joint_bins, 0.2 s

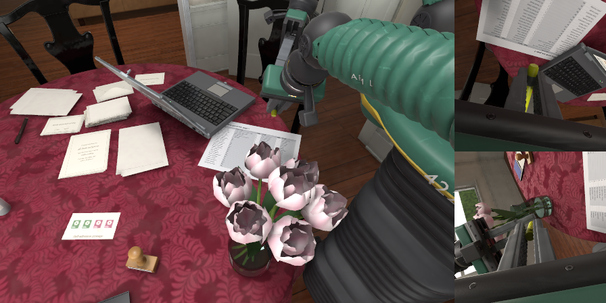R joints 107 37 24 123 37 71 -68, 260 -398 249, 67 61 -43, -25 -36 -90, 11. L joints -8 71 78 95 -70 44 157, 305 -327 211, -11 -53 -84, 87 -47 18, 11. Torso joints 661. Camera 590 65 590, -25 -61 -75, -92 40 -2

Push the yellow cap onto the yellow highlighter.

128 128 128 130 129 126 127 4 128 128 128 128 128 128 128 14 128
